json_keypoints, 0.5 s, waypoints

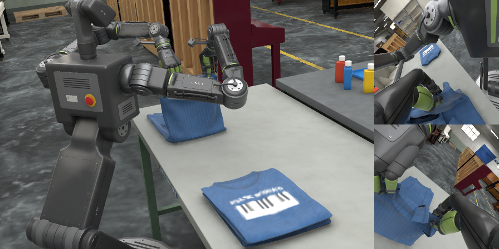R 396 -296 1047, 1 1 -100, 69 72 1, 1, tips 15 36 125, 22 52 126, 3 52 126, -13 48 122, -27 49 109. L 268 -182 1046, -1 0 -100, 67 74 -1, 3, tips 15 -33 125, 20 -51 126, 4 -51 125, -13 -48 122, -28 -49 110. Base. Camera -1279 -1108 1611, 81 45 -39, 45 -89 -9
{"right": {"points": [395.6, -296.3, 1167.1, 389.2, -303.2, 1047.0, 403.5, -288.2, 1047.2], "thumb": [15.1, 36.1, 124.9], "index": [22.2, 51.8, 126.1], "middle": [3.3, 51.7, 126.1], "ring": [-13.1, 47.8, 122.2], "little": [-27.1, 49.1, 109.4]}, "left": {"points": [268.8, -181.4, 1166.2, 275.2, -173.2, 1046.2, 260.1, -190.1, 1046.3], "thumb": [14.6, -33.1, 124.8], "index": [20.4, -50.6, 125.7], "middle": [4.0, -50.9, 125.3], "ring": [-13.2, -48.3, 121.9], "little": [-28.0, -49.3, 109.6]}, "base": [0.0, 0.0, 0.000]}

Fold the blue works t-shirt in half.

{"right": {"points": [443.6, -245.2, 1128.5, 437.7, -251.9, 1008.4, 451.6, -237.4, 1008.6], "thumb": [19.7, 71.9, 107.2], "index": [18.4, 30.6, 116.1], "middle": [4.7, 41.2, 120.6], "ring": [-12.8, 47.7, 121.8], "little": [-27.5, 49.9, 109.4]}, "left": {"points": [315.5, -129.5, 1127.6, 321.5, -121.6, 1007.6, 308.3, -136.6, 1007.6], "thumb": [19.7, -70.1, 107.4], "index": [19.1, -29.5, 115.7], "middle": [4.8, -41.0, 119.9], "ring": [-12.9, -46.9, 121.3]}, "base": [0.1, 0.1, 0.000]}
